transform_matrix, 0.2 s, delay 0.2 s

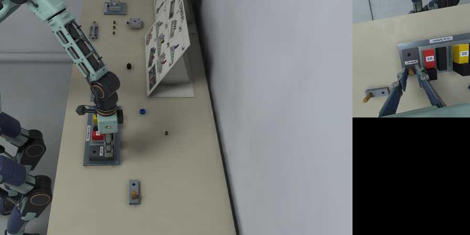R 422 -316 56, -2 0 -100, 14 99 0, 26. Camera 274 -1237 1157, 27 65 -71, 94 -32 7
matrix: -0.990 0.143 -0.019 0.422 0.143 0.990 -0.001 -0.316 0.019 -0.004 -1.000 0.056; gripper: 0.026

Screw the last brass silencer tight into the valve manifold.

matrix: -0.813 -0.583 -0.018 0.421 -0.583 0.813 -0.002 -0.316 0.015 0.009 -1.000 0.055; gripper: 0.027
